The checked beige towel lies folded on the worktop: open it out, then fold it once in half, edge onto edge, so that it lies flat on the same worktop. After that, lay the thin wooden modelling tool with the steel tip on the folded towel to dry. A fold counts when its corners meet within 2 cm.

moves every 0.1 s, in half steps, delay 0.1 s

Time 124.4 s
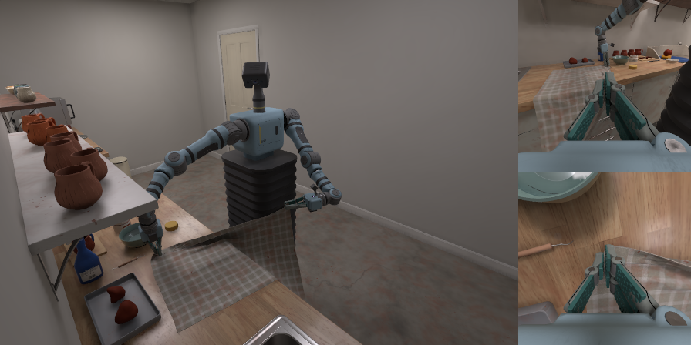C523 R386687490496598520588494546002e408603527 L528659525404503473473501596002e563628588

R515500511500504500500
R511498509
R505498504
hold
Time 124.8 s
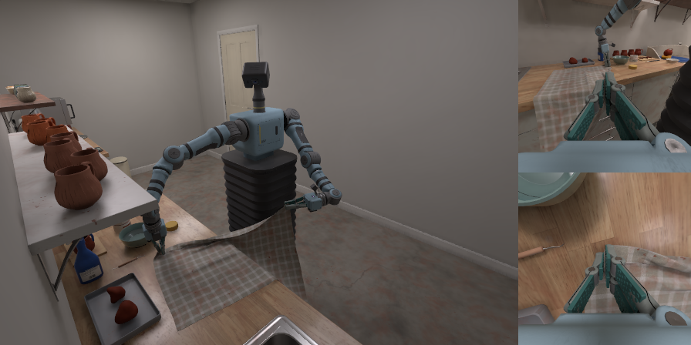C523 R388687491496598520590495544002e406596527 L528659525404503473473501596002e563628588

hold
R500500500
hold
hold
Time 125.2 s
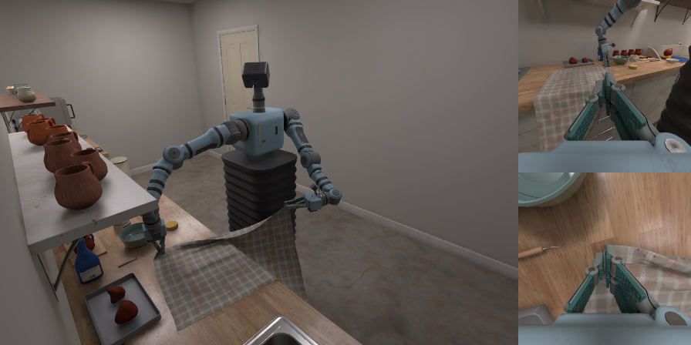C523 R388687491496598520589494544002e406596527 L528659525404503473473501596002e563628588

hold
R498500499 L499504506
R495500498 L497508512502502501500
R493500497500498500500 L495512517501502503500
